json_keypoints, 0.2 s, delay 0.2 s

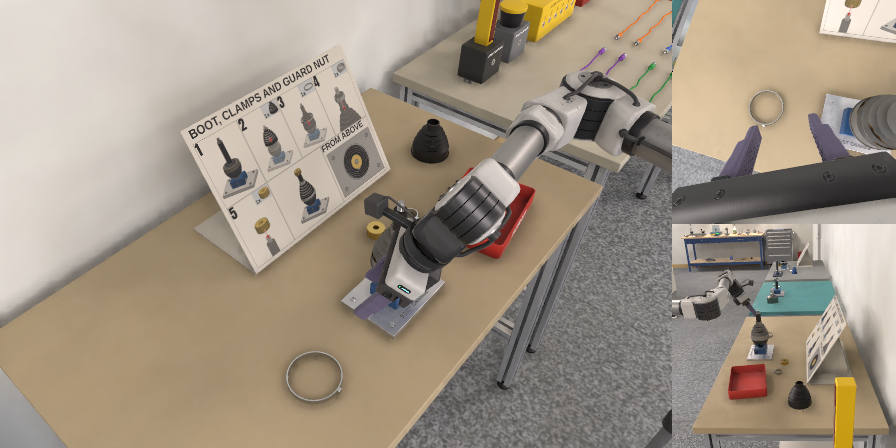R 796 72 1020, 52 -3 -85, -7 -100 0, 60. Base. Camera 722 601 1674, 16 -70 -69, -98 -21 -2
{"arm": {"points": [733.6, 76.0, 1122.6, 799.1, 111.8, 1020.4, 793.8, 32.1, 1020.4]}, "base": [0.0, 0.0, 0.000]}

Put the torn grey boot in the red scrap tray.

{"arm": {"points": [731.8, 48.7, 1197.5, 788.0, 72.1, 1086.6, 762.8, -3.8, 1086.7]}, "base": [-0.1, -0.1, 0.000]}
